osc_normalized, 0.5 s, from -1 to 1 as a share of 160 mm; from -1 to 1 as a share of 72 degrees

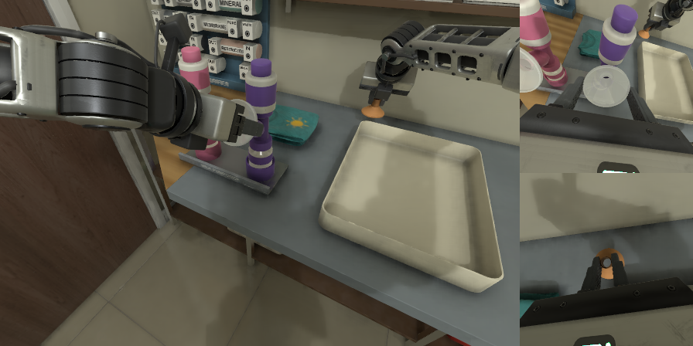R 640 -495 86, 46 -35 -82, -61 -79 0, 19. L 460 -69 185, 57 -58 -58, -70 -72 3, 75. Base. Head -15 43. Camera 120 -21 392, 71 -19 -68, -26 -97 0

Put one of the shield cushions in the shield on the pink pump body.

[-0.001, 0.000, 0.002, 0.000, 0.000, 0.000, 0.99, 0.015, -0.018, -0.018, 0.000, 0.000, 0.000, -0.18, 0.000, 0.000, 0.000, 0.000, 0.000]
